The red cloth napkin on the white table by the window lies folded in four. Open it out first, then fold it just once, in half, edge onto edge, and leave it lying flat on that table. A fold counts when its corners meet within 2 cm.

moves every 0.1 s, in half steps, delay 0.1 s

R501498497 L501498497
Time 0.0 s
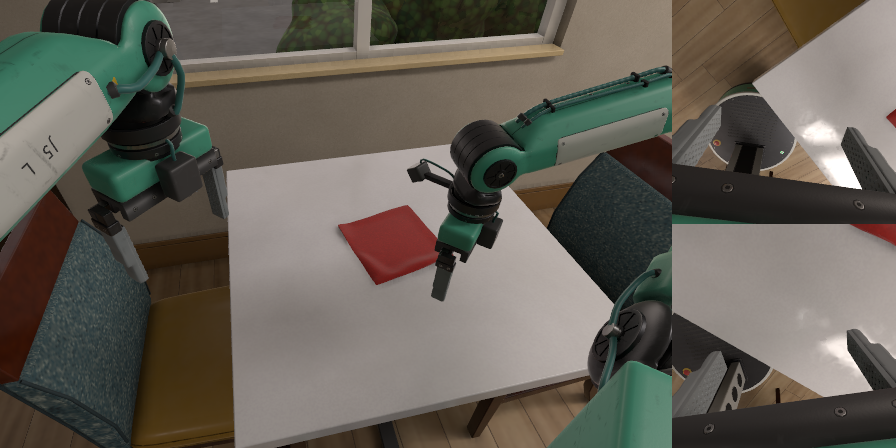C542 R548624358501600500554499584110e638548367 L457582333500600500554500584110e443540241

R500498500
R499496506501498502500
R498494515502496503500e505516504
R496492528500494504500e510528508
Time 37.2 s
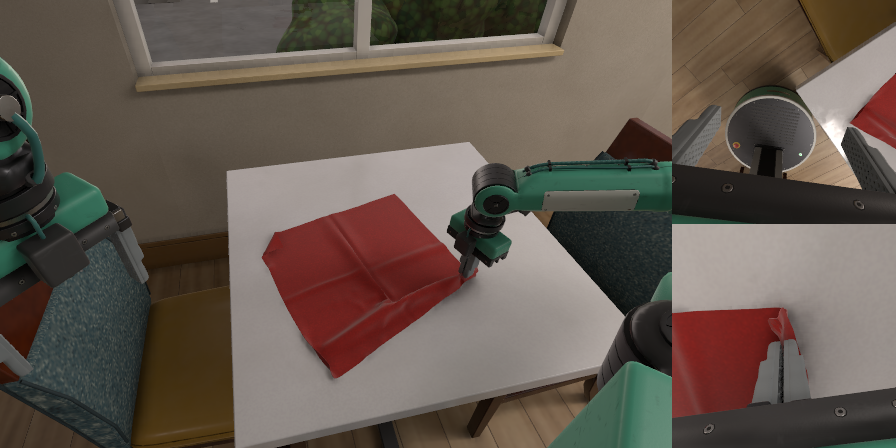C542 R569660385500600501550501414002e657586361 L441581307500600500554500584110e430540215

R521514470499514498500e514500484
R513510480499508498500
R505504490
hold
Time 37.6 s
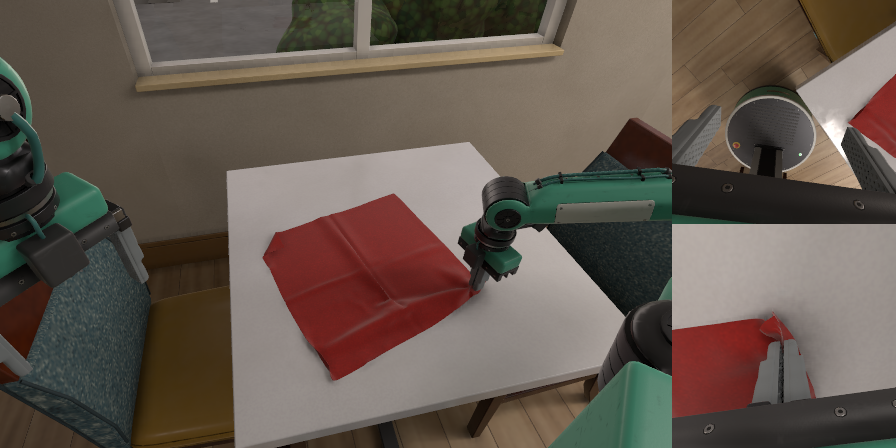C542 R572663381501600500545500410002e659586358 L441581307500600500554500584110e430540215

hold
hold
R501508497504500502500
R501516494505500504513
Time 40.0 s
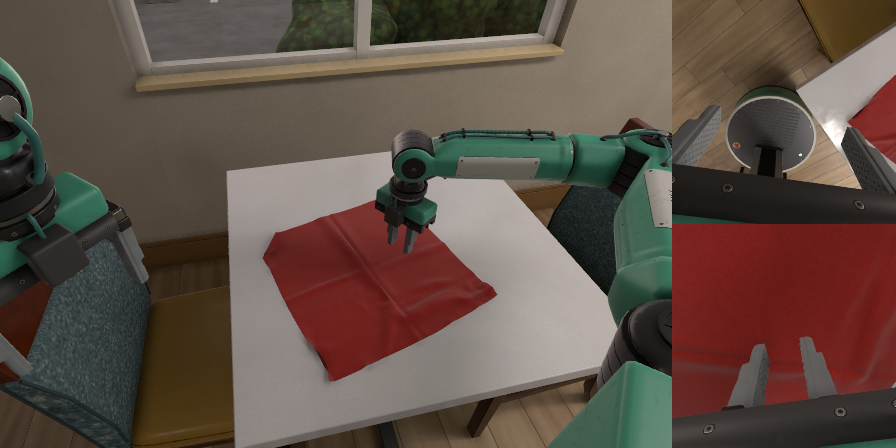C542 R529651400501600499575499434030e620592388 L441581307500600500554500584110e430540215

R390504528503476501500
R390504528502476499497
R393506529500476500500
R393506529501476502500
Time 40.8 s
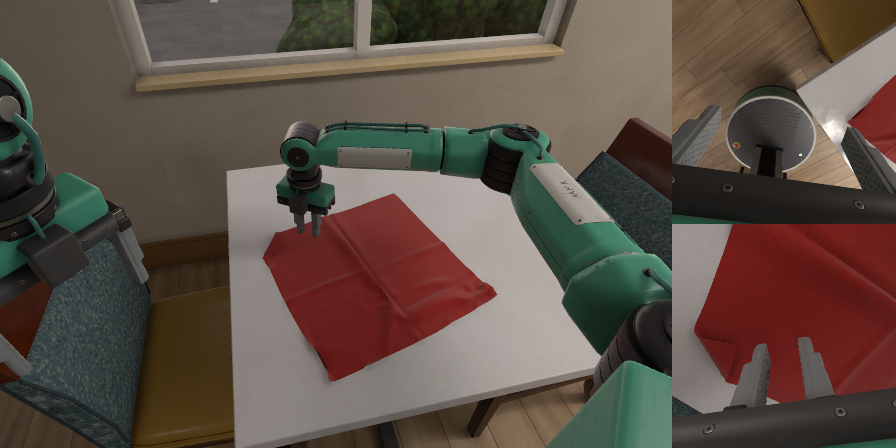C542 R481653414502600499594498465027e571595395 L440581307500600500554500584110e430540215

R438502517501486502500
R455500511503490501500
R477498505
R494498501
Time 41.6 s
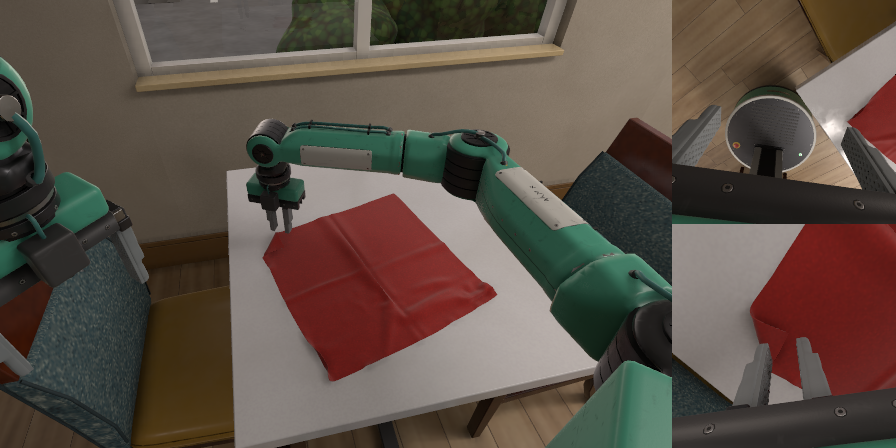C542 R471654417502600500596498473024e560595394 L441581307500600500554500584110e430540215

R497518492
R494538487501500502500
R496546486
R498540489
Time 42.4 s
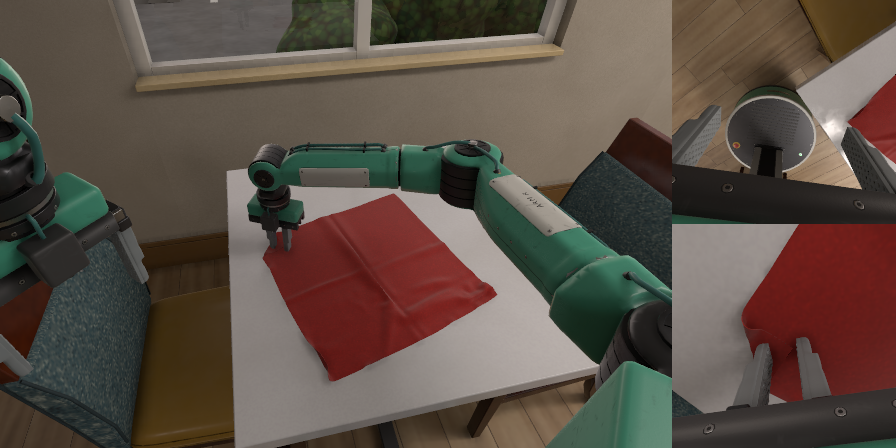C542 R470666415501600500596499473024e559600393 L441581307500600500554500584110e430540215

hold
R499506498499500498493
R499504498499500498490
R499504498499500498494
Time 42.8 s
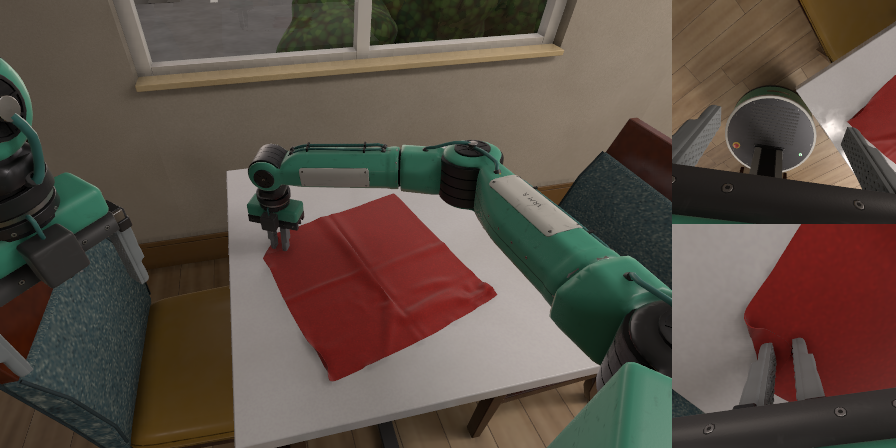C542 R469666415501600500596499473013e558600393 L441581307500600500554500584110e430540215

R501504497500500500493
R499504498
R499504498499500498495
R498504497
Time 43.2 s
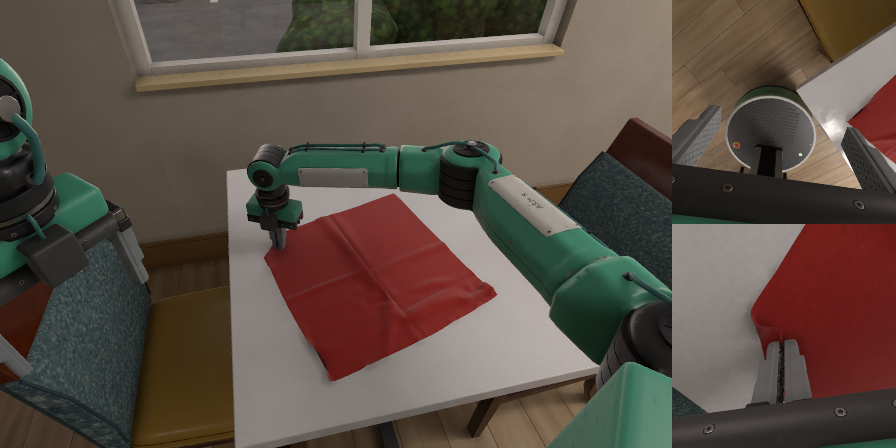C542 R469666415501600500596499473002e558600393 L441581307500600500554500584110e430540215

R498504497
R499502498
R499498498
R499484498
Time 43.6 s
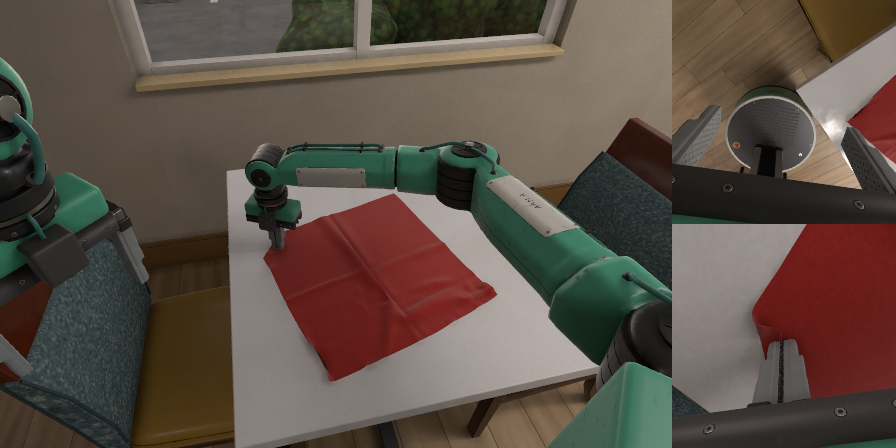C542 R468666415501600500596499473002e557600393 L441581307500600500554500584110e430540215

R499468498
R497462499
R496470498
R496484498
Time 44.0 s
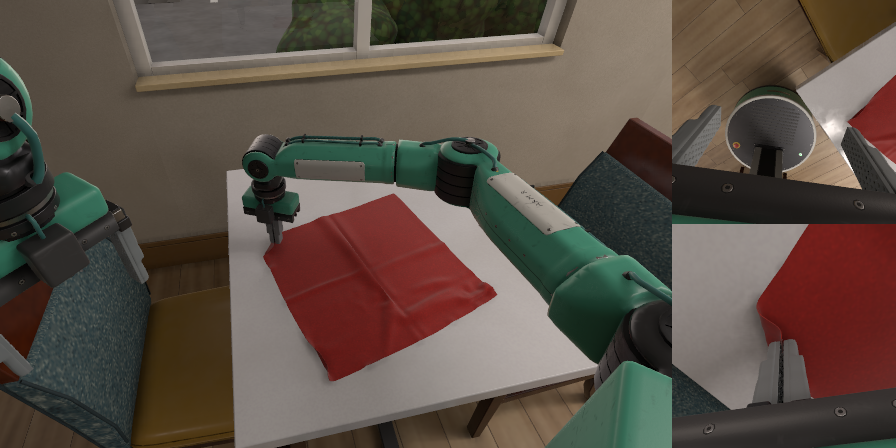C542 R467660415501600500596499473002e556598393 L441581307500600500554500584110e430540215

R499492498
hold
hold
R488500503506500506500
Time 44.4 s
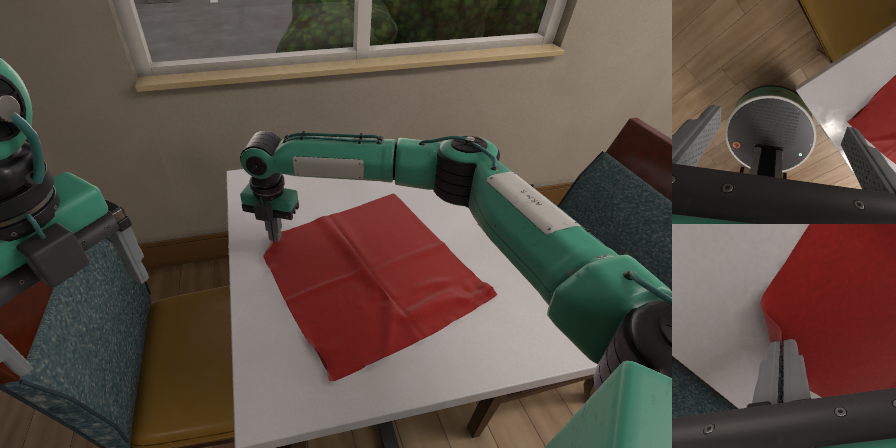C542 R467659415501600500596499473002e556598393 L441581307500600500554500584110e430540215

R473502510512500511500
R464508511515500517500
R461512513518500517500
R467512511516500514500
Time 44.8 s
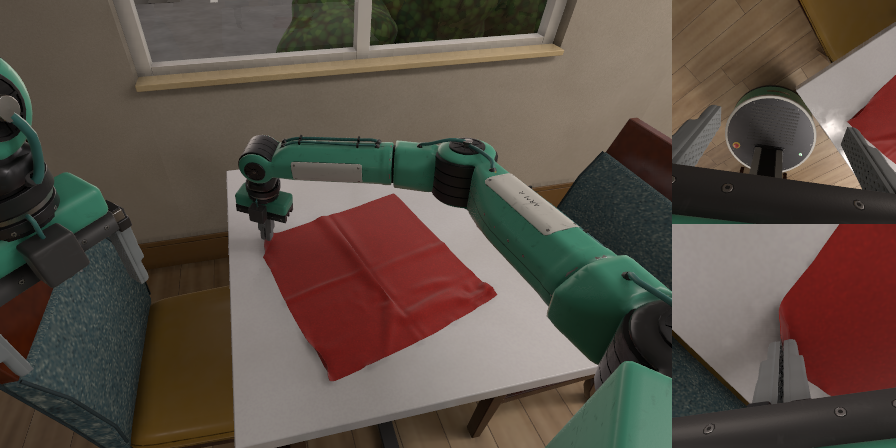C542 R460661418491599510596512473002e555599392 L441581307500600500554500584110e430540215

R475510506512500511518e493502497
R486506504507500507500
R492502503502500503521
R493496500
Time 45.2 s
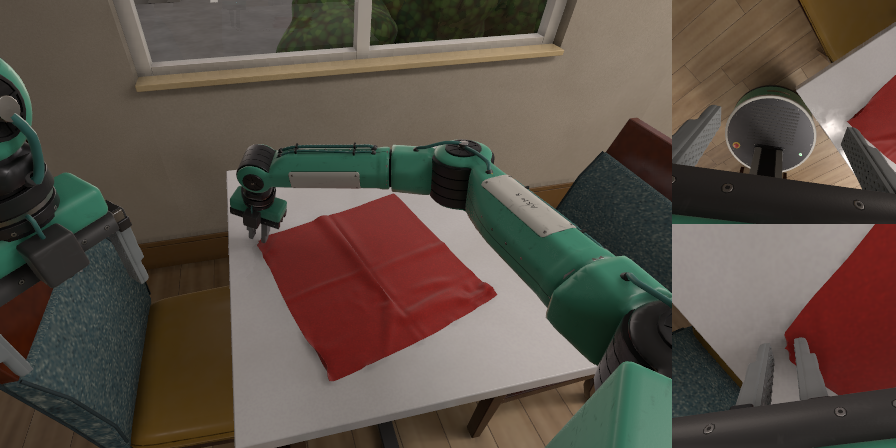C542 R456664420485598515595518474035e554600392 L441581307500600500554500584110e430540215

R493486500
R494464501
R499444498
R520440490493504493500
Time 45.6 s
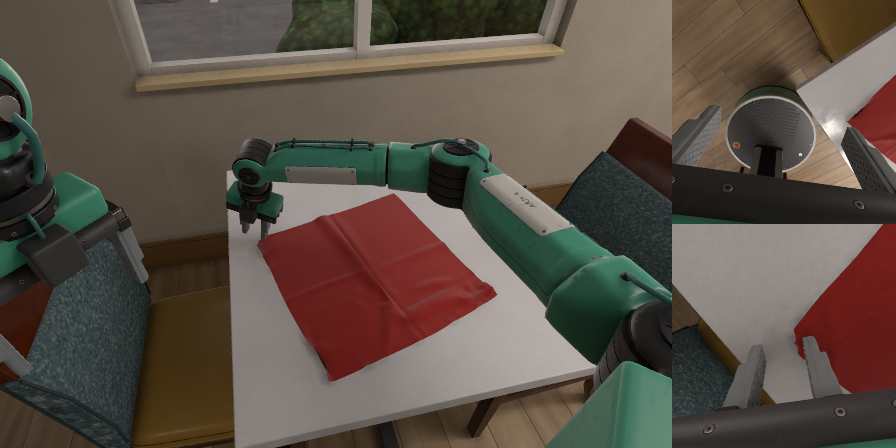C542 R455657420485598515595518474035e553597392 L440581307500600500554500584110e430540215

R543446483484508486496
R565448476481514484500
R583450470482518483495e542474511
R600464468487520487500
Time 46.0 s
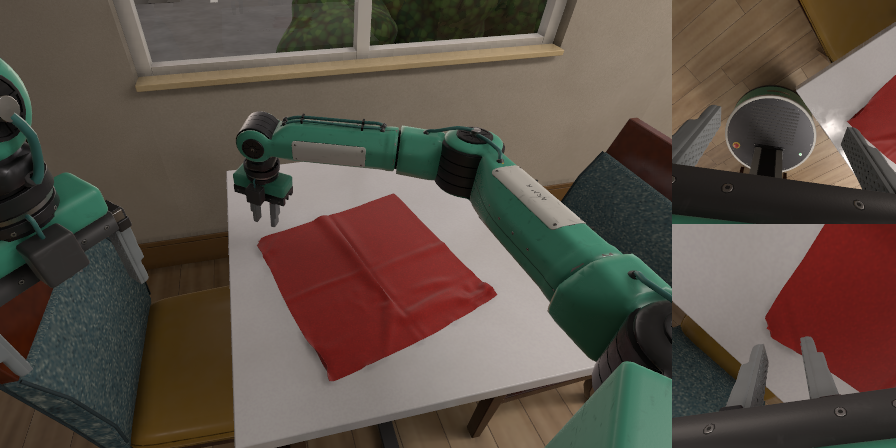C542 R468646416497600504593504463030e560592394 L441581307500600500554500584110e430540215

R612480468493520493500 L503502498500498500491
R616492468496522498500 L520518506501492497500
R618496469499522498500 L540538515501484494485
R618498469499522498500e613498496 L557558523500476493500
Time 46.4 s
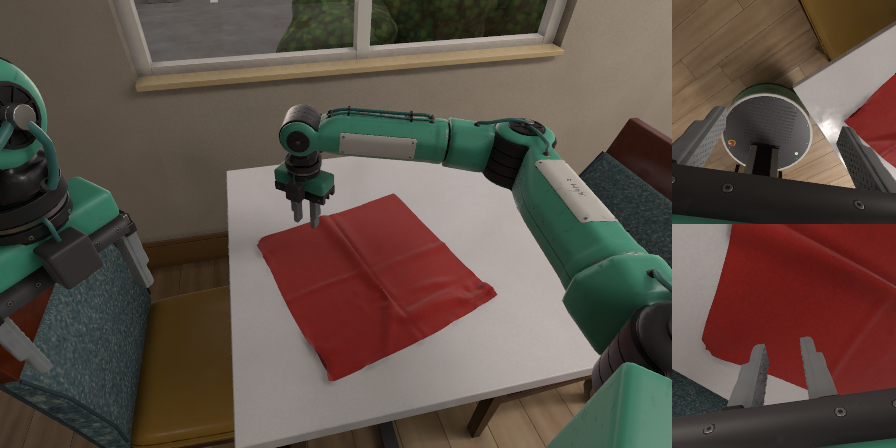C542 R492644409500600501586501449030e584592396 L445586309502600500549499587087e430542217

R616498468499522498497e613496489 L568570531501470490484
R616498468500522500500e609496482 L578576534502468487500
R616500470500522500500e609496475 L582582536502466487485
R618498469499522498500 L583584538500464488500
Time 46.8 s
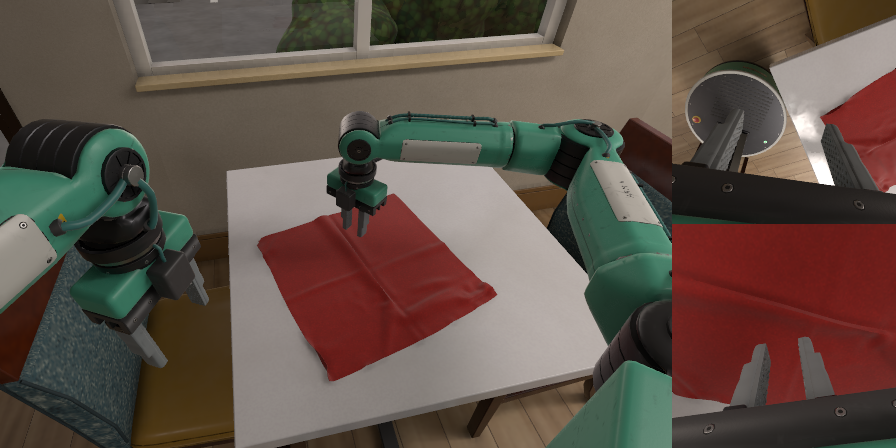C542 R517644403499600501576501436027e609591392 L461603317510599502526496596056e430546226

R618498469499522498500 L583582538502464487484
R618498469499522498500 L584584537502464487500e512530554
R616498468499522498500 L584582537502464487490e516530556
R618498467500522500500 L583582538502466487500e520532558
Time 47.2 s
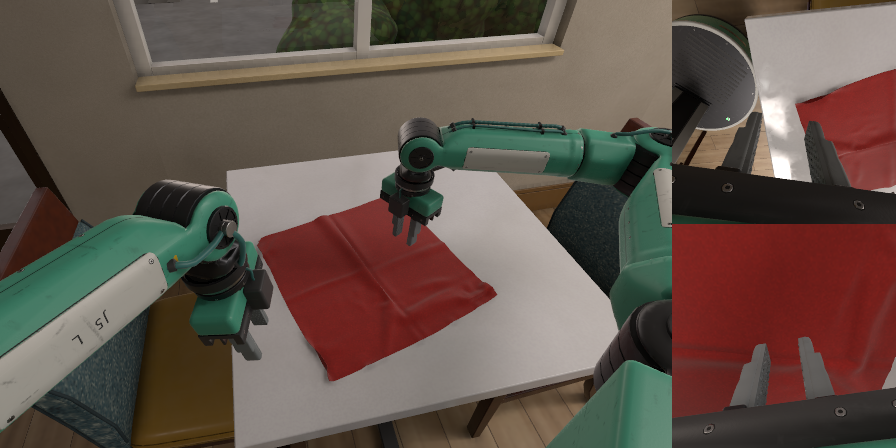C542 R542644396500600501565501424027e633589381 L479621326518598505498495600029e433552238

R615500466500522500500 L581584539502466487497
R608508454500522500500 L581584539502464487500
R596518443500520500497e588494417 L581580539503464489500
R573526436500516500500e568498427 L573572535503468489500
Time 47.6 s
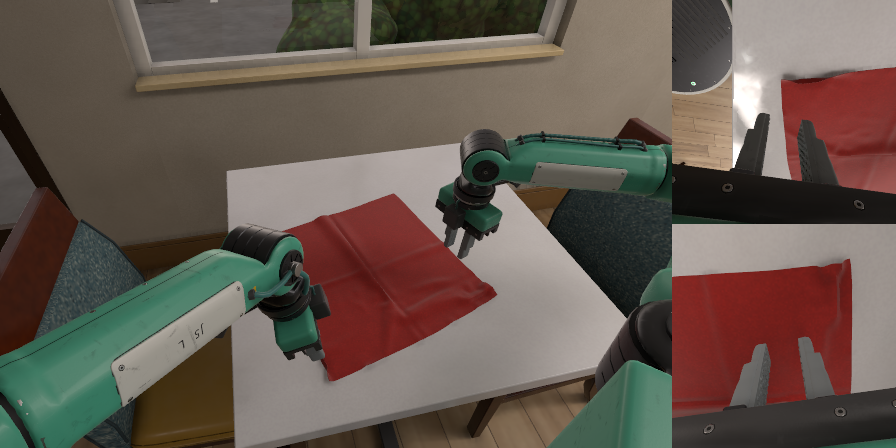C542 R565646386499600501552501414023e655588363 L498640335525596511472496596026e439560251

R549532434503514501500 L561562530502472492500
R531528443502510499500 L545548524502478492500
R521520459500506500500 L534534517501486494497
R511510476 L517518508501492497500
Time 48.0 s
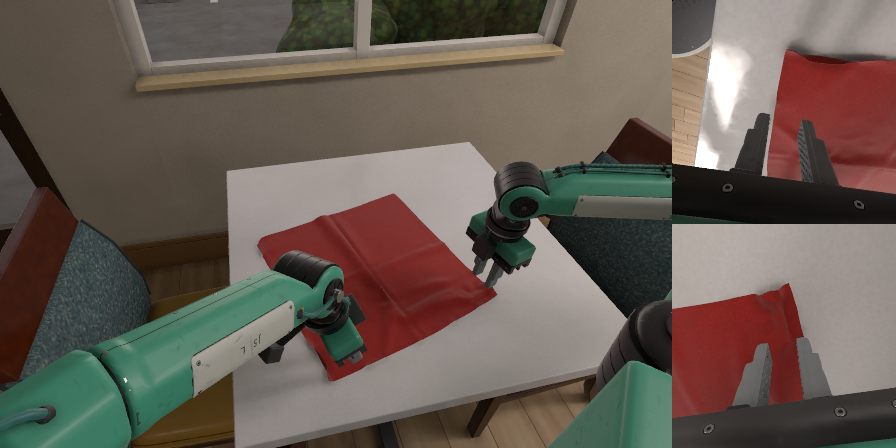C542 R573652374499600502545503411024e663586353 L508651340529595516456498590023e444566259

R504502491
R502498496500500500500
R501498497
L501498497
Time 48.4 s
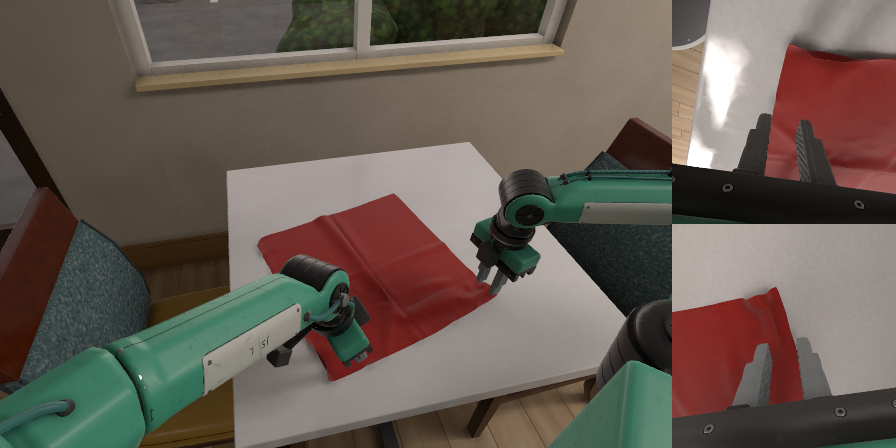C542 R574653373499600502544503410024e664586352 L509652341529594516455498589023e445566260

hold
hold
hold
R508520502500494500500 L502522496
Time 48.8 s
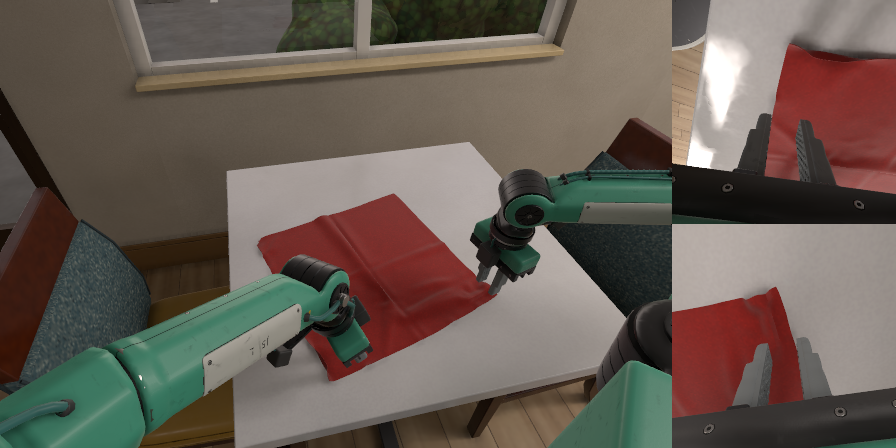C542 R574653374499600502545502411024e664586352 L509652341529594516455498589023e445566260

R514544508500488500500e499502498 L505544492502498499500
R512550509502490499500 L503550493502496499500
R508546505502494499500 L501544494e505520511
R504536500500496500500 L502536496e508512514
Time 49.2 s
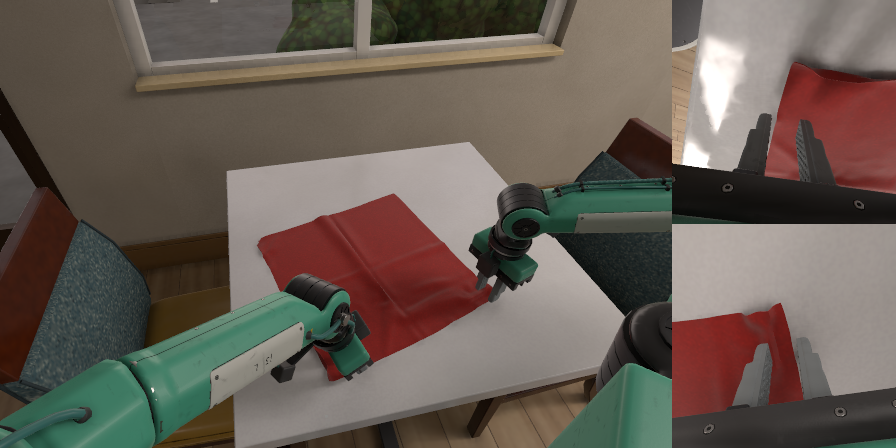C542 R576663375499600502551502414024e663585353 L510662340529594517453498588023e445571261

R503528498 L501530497e506514510
R502514499 L501516497e503510505
R499502498 Le502506503
hold
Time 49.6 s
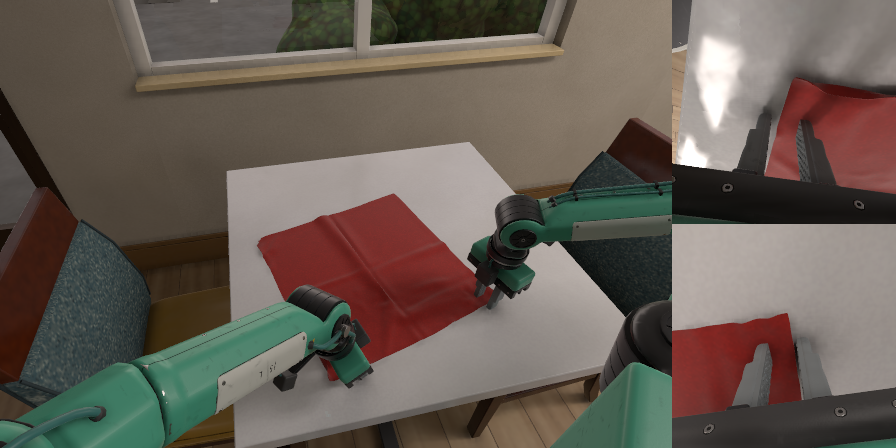C542 R576667375499600502551503414024e663585353 L510665340529594518453497588023e446572262

hold
R500506500
R500510500
hold
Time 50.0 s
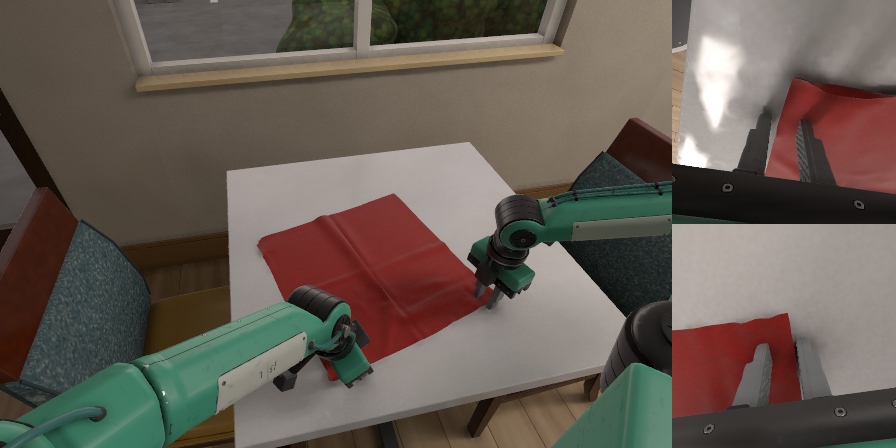C542 R576667375499600502551503414024e663585354 L510665340529594519453497588023e446572262

R500512500
hold
hold
R500508500500500500493 L499506498498500501493
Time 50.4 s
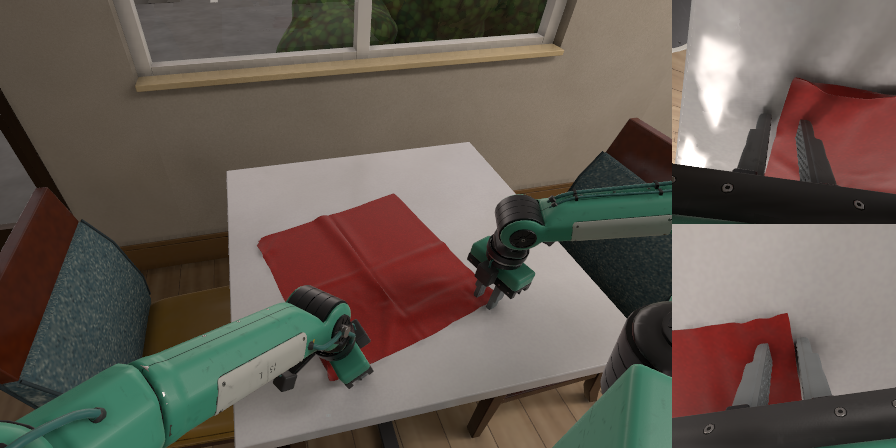C542 R576667375499600502551503414024e663585354 L510665340529594518453497588023e446572262

R498506501500500500486 L497506499498500501486
R498506504 L498504501
R500506500500500500497 L499506498497500499497
R498506501e496508505
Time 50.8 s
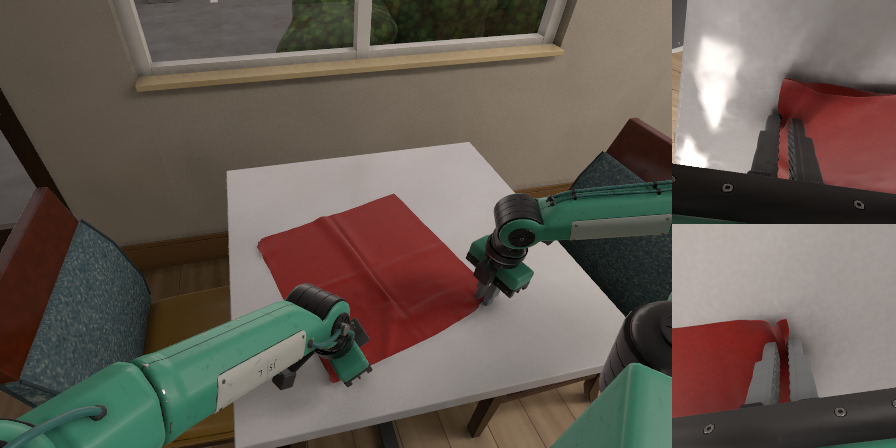C542 R576667376498600503551503414005e662585354 L509665341529594518453497588003e446572263

R500506500499500498495 L499506498498500501495
R500506500 L498506501
R498506501 L498506501
R499504503 L498504501
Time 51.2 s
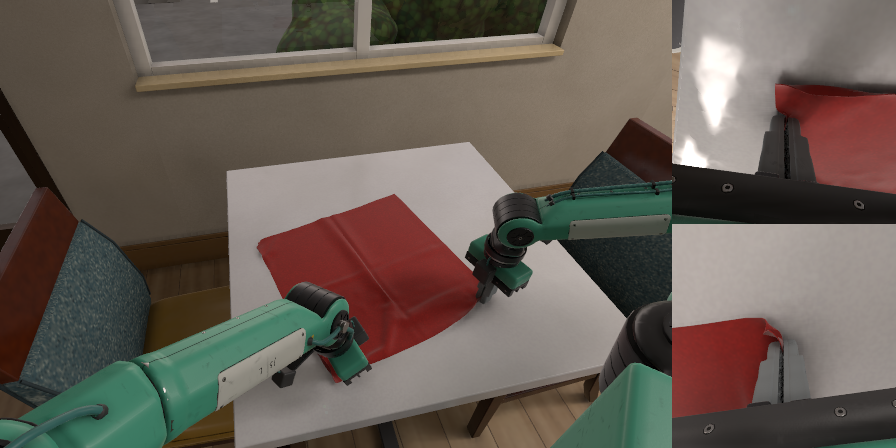C542 R575667376499600502552503414002e662586354 L509665341529594518453498588002e446572263

R499500503 L498500501
R500486500 L498486501
R499468498 L498470501
R497458499 L498460501
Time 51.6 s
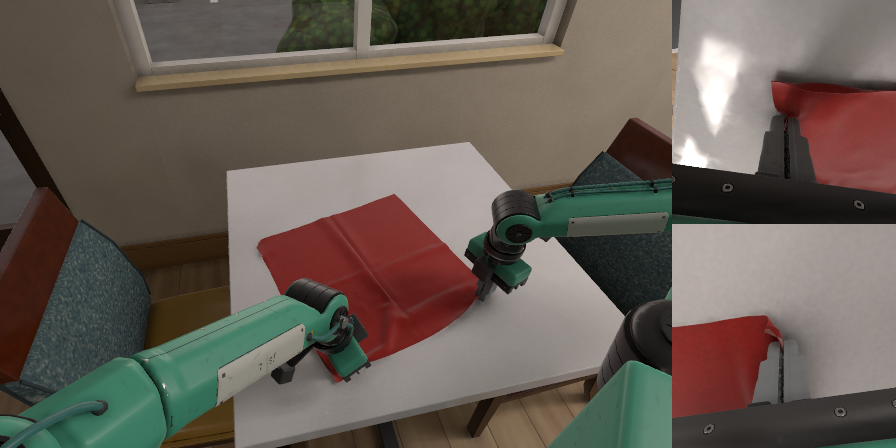C542 R575664377499600502552502414002e663586354 L509663342528594517453498588002e446571262

R497460499 L498464501
R498476501 L498480501
L500494500
hold
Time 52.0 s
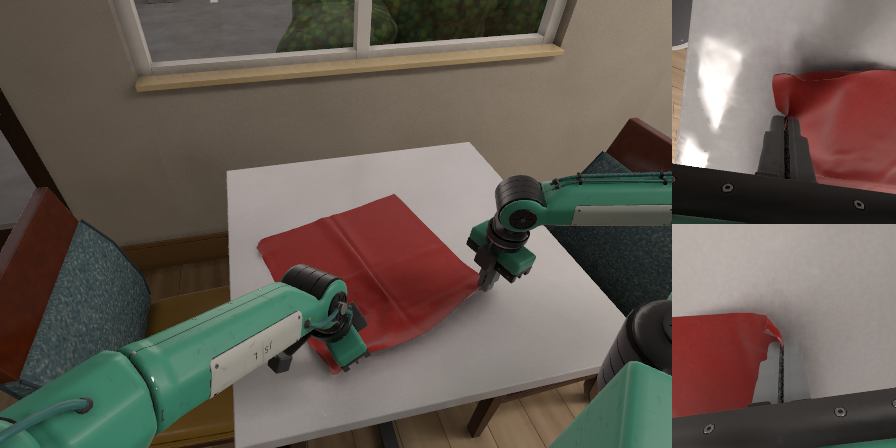C542 R575659378499600502551502414002e663586353 L508658343528594517453498588002e446569261

hold
hold
R502472496503500501500 L501474497506498506500
R502444496504500502500e509510485 L501446494512498511500
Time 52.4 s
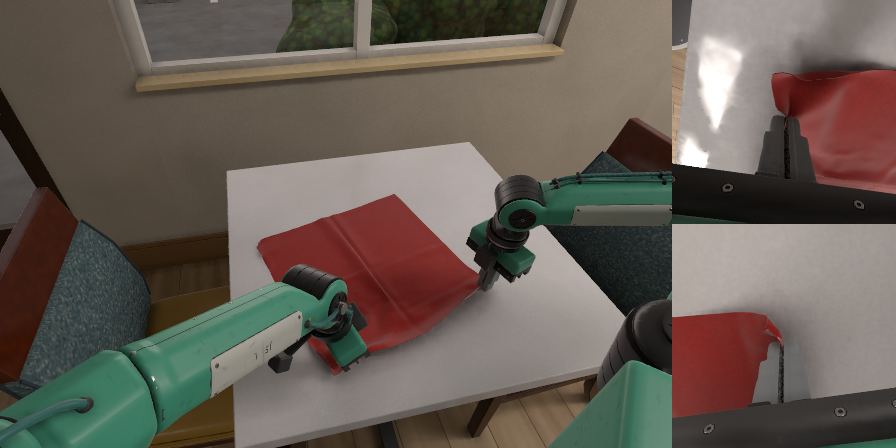C542 R575657378499600503552503414002e663586352 L508656343527594519453496588002e446566261

R505422492e514512482 L502422492517498516500
R504408491501500502500e507508489 L503410493518496514500
R504398491503500501500e502508496 L504402491518496510500e513454487
R504392488e498510504 L504396488518498506500e504430457
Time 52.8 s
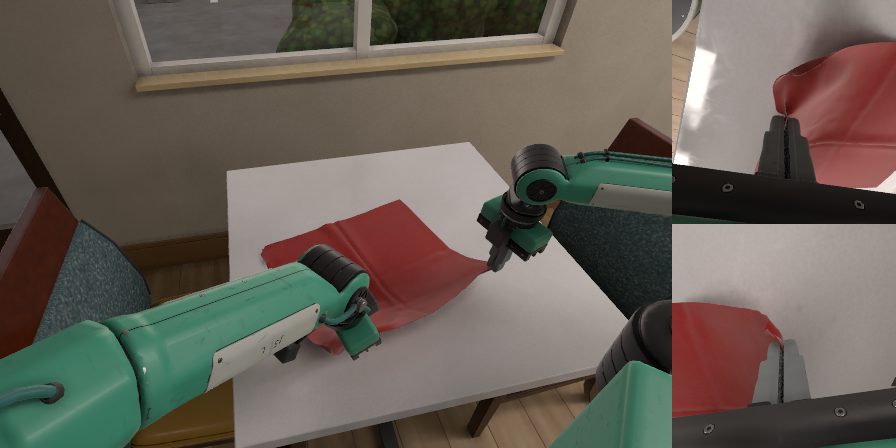C542 R576638377497600505551506414002e666588349 L509637341517593531452480585002e448550255

R503390486 L502392487517498501500e510420451
R506394487e490482514 L505392490517498501500e506460472
R499414498e489464516 L502416499517500501500e498462463
R489444512e484462519 L491446512518500498500e503468475
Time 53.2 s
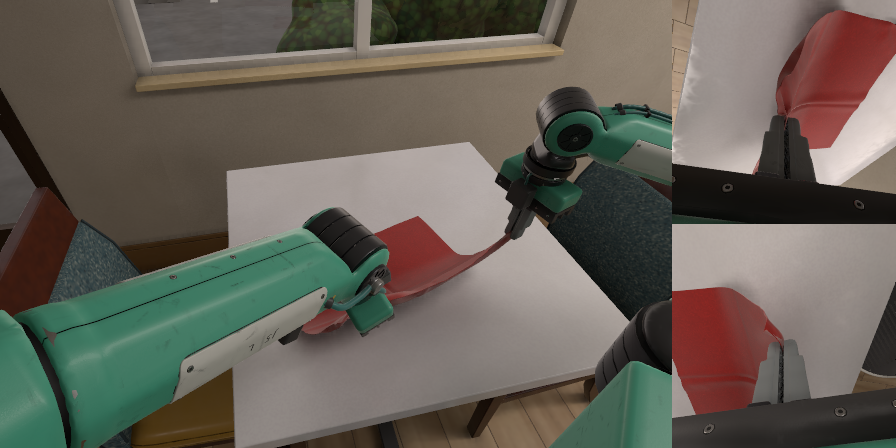C542 R576616375498600506551506414002e664585352 L510616340515589544452468581002e449536245

R481504533e484460517 L481504533514500496500
R471558551502500499500e480468522 L471556551514500496500
R461570569e468486539 L462570568522500493500
R457558579504500500500e457502552 L459558577528500492500
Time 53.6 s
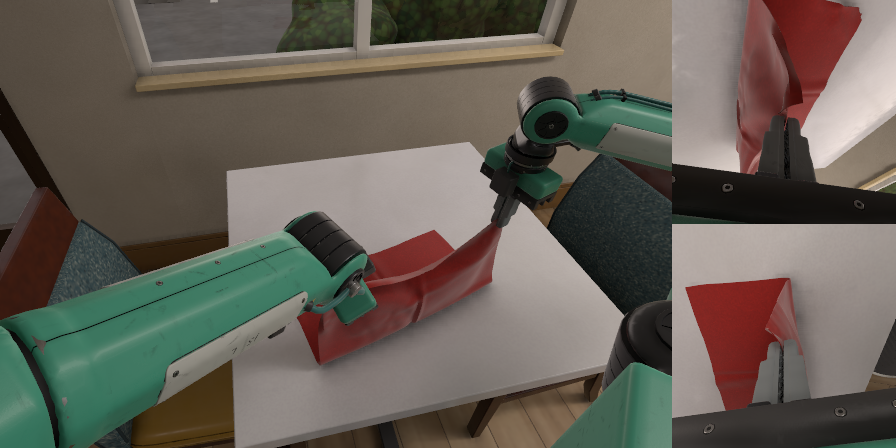C542 R570623386499600505551505414002e659579358 L504623351518582554450460577002e447542249

R455554580e455516556 L457554579529500489500
R459556575 L458554573527500486500
R465562562501500502500 L467562561516504483500
R474564545499500503500 L474564545506506482500
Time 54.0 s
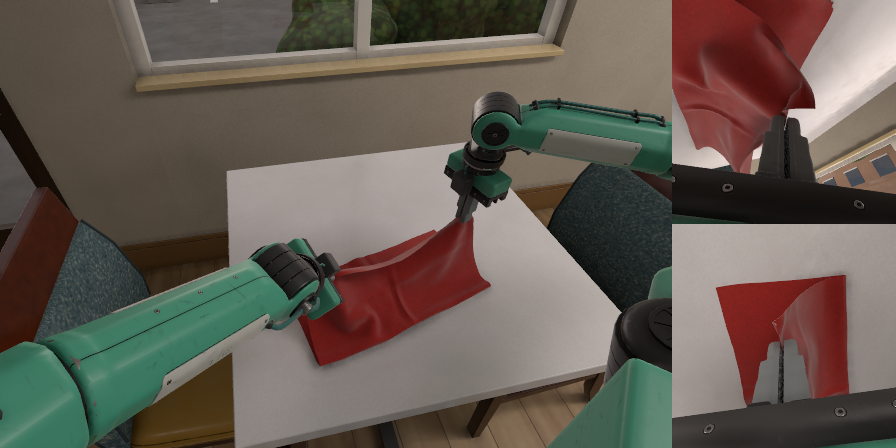C542 R562636402499600506551506414002e650582368 L495636367527570566447454571001e442560254

R482556532499500503500 L481554530502506485500
R489542521498500501500 L488540519500504488500
R495522510 L495522508
hold
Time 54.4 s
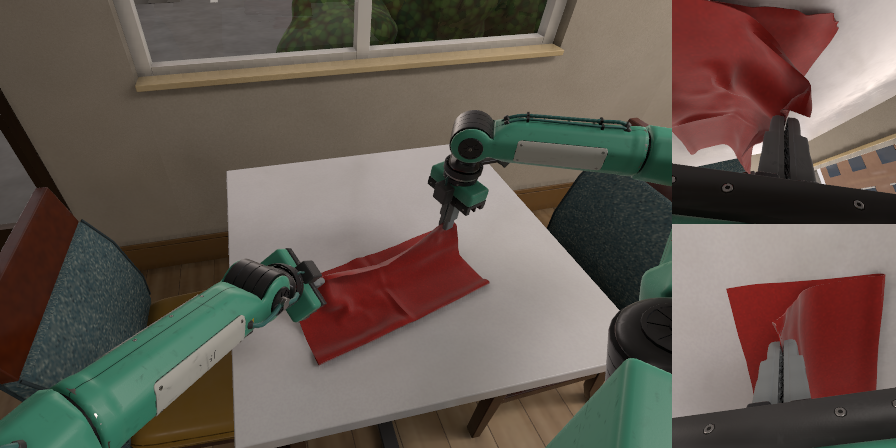C542 R559645408498600505551505414002e646583372 L492645373535567565445458572001e437579255

L501498497
hold
hold
hold
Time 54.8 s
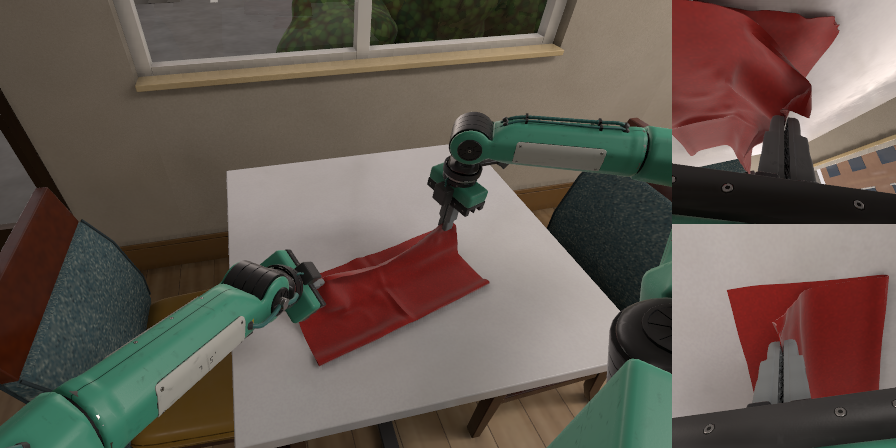C542 R559645408498600505551505414002e646583372 L492645373535567565445458572001e437579255

hold
R499526524 L497524533495504496500
R496554550 L490552563490506492500
R488566552 L486562561488506491500
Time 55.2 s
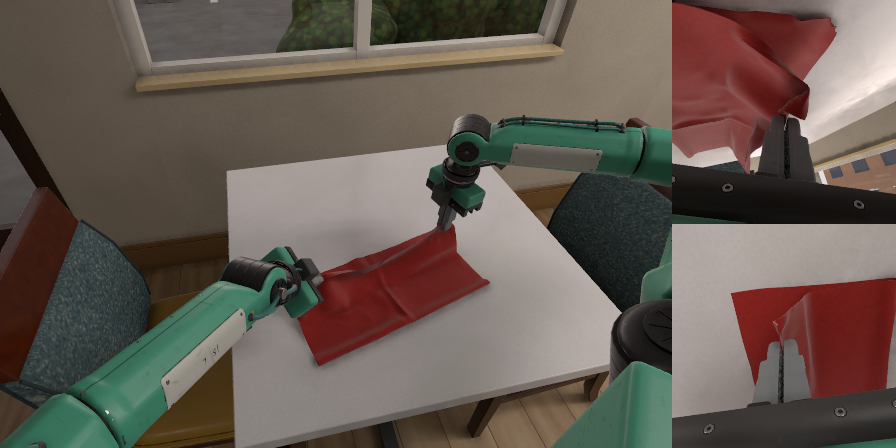C542 R559651413498600504551505414002e643584374 L491651380539569561446463575001e441591260

R485560537 L485550540490504492500
R489546521 L489538521492502495500
R493538511 L493530511495502496500
R497520507 L499516506
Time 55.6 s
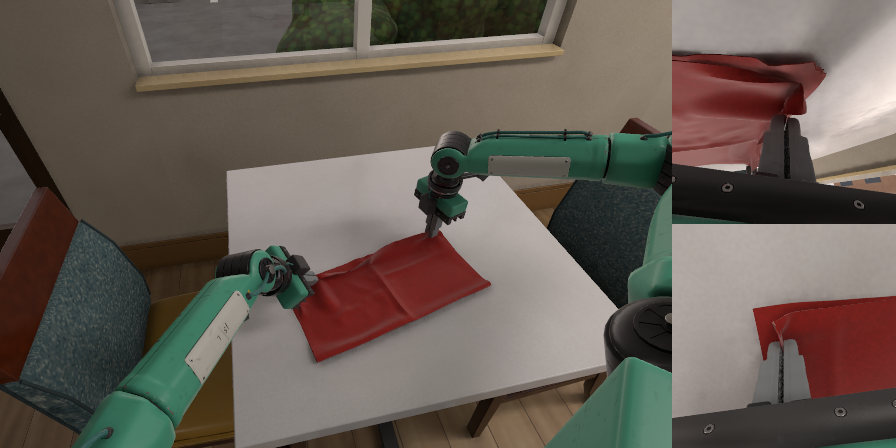C542 R556663420498600505551505414002e638586378 L488661386543571556446471579001e448604265

R498506501
L501498497
hold
hold
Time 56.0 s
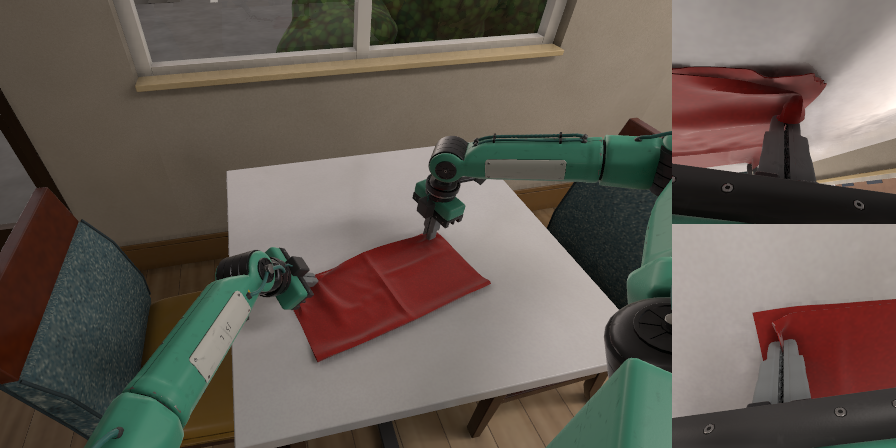C542 R556664420498600505551505414002e638587378 L488661387544571556446471579001e448604266

hold
L499498498
L500498500
hold
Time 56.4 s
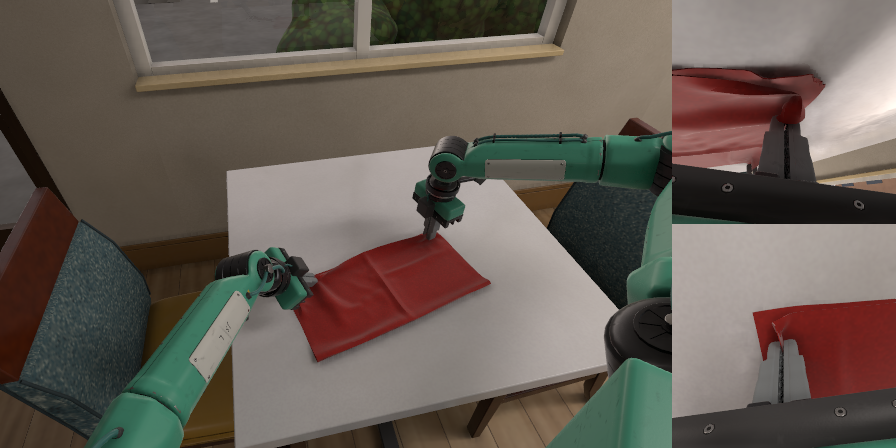C542 R556664420498600505551505414002e638587378 L488661387544571556446471579001e449605266

L501496497
hold
hold
hold
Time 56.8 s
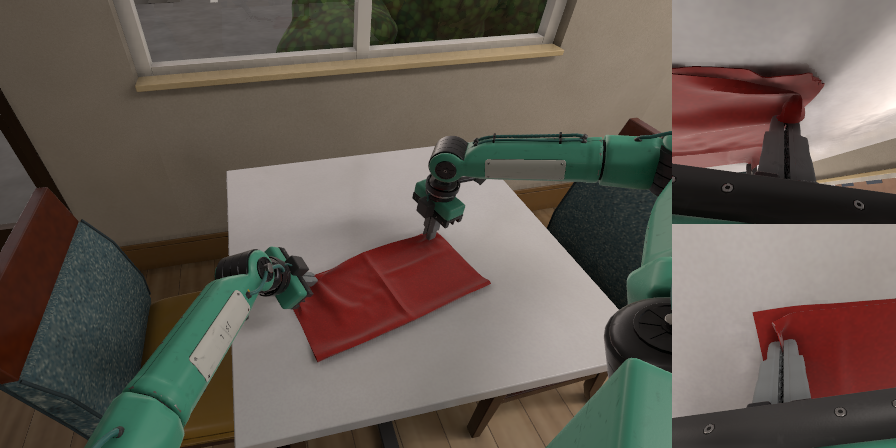C542 R556664420498600505551505414002e638587378 L488661387544571556446471579001e449605266

L494498494498500501500
R502498499501500502514 L490498492498500501514
L491496494
R499500498500500500519 L496496498500500500522
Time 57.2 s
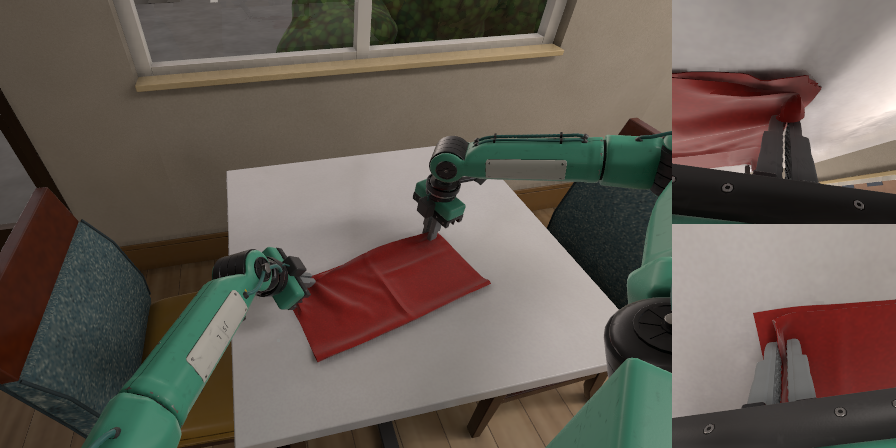C542 R556664420497600505551506414016e638586378 L487661386543571555446471579015e448604265

R498502501 L500498500
R498502504 L499500503
R498502508 L493502507
R498502515 L487502510
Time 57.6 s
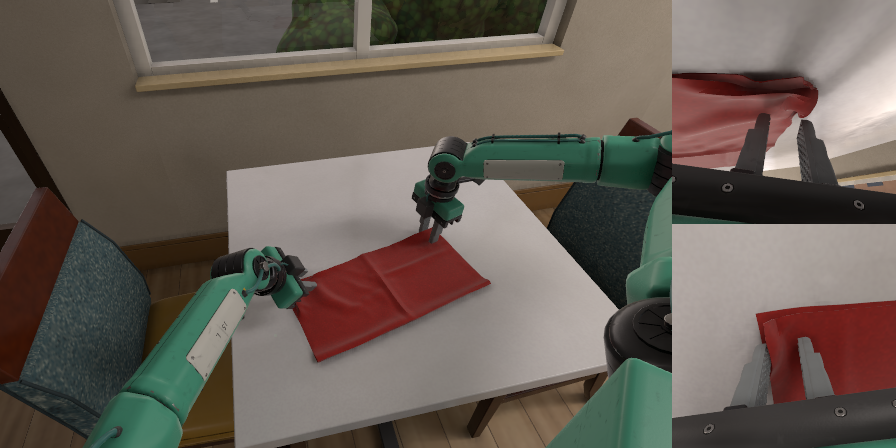C542 R555665422498600505551505414026e637587379 L486662388543572555446471579026e449605266

R501502521 L483502511
R503502520 L482500509
R502504515 L487504506
R501506509 L492506503
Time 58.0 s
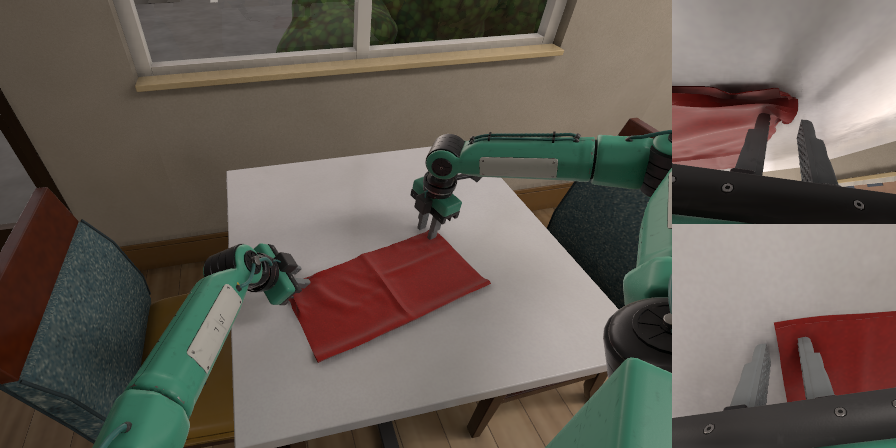C542 R555666426498600505551505414026e635588380 L482663390543571555446471579025e452607268

L497506499
L499506498
hold
R502504499
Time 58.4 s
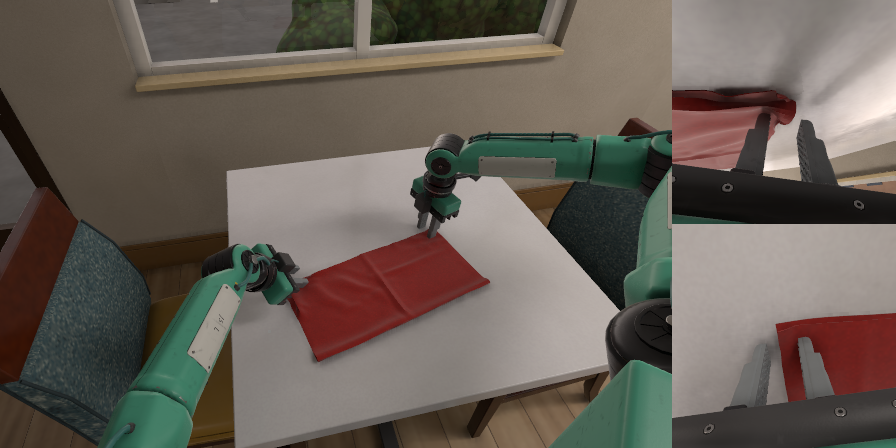C542 R555666427498600505551505414026e635588380 L482663390544571555446472579025e452608268

R502502499 L499504498
R502490499 L499490498
R501474497502500499521 L500476496501500502522
R499456487 L500456486
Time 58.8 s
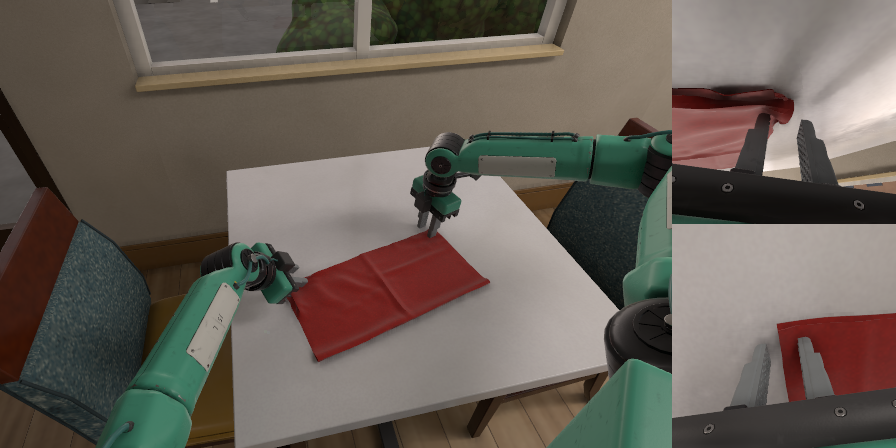C542 R555664427498600505551505414038e635588380 L482661390543571555446471579040e451606268

R495442473501500502536 L498444471501500502534
R490432457 L494432457
R486426447500500500524 L495426447500500500524
R483424435 L494422433
